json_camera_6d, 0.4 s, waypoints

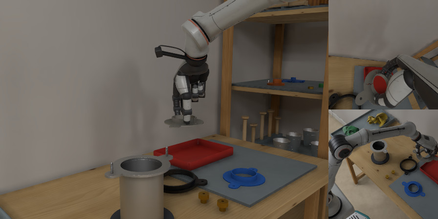R 64 18 1068, 2 98 18, -12 -17 98, 71, tips 21 21 177, 34 113 178, 9 113 178, -14 60 80, -31 59 72. Base. Camera 404, 0 -98 -18
{"arm": {"position": [0.064, 0.018, 1.068], "rotation": [-0.993, 0.038, -0.115, -0.120, -0.173, 0.978], "gripper": 0.071, "thumb": [0.021, 0.021, 0.177], "index": [0.034, 0.113, 0.178], "middle": [0.009, 0.113, 0.178], "ring": [-0.014, 0.060, 0.080], "little": [-0.031, 0.059, 0.072]}, "base": [0.000, 0.000, 0.000]}

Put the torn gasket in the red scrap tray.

{"arm": {"position": [0.100, 0.054, 1.179], "rotation": [-0.962, 0.071, -0.264, -0.272, -0.185, 0.944], "gripper": 0.056, "thumb": [0.022, 0.045, 0.174], "index": [0.033, 0.103, 0.177], "middle": [0.009, 0.102, 0.176], "ring": [-0.014, 0.061, 0.080], "little": [-0.030, 0.059, 0.072]}, "base": [0.000, 0.000, 0.000]}
